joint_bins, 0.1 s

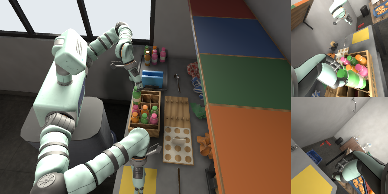R joints 152 94 -137 120 -151 137 -92, 441 -444 941, -2 -13 -99, -14 -98 13, 11, tips 13 27 105, 18 51 105, 3 52 105. L joints 117 61 -64 123 115 -80 64, 441 11 1010, 0 0 -100, -60 80 0, 21, tips 12 -21 104, 17 -55 105, 3 -55 106. Torso joints 125. Base. Camera 449 -569 1645, 5 63 -77, 100 -6 1

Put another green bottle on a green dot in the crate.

128 128 128 128 128 128 128 34 128 128 128 128 128 128 128 128 128 127 128 127 129 125 129 129 20 128 128 128 128 128 128 128 128 128 128 128 128 128
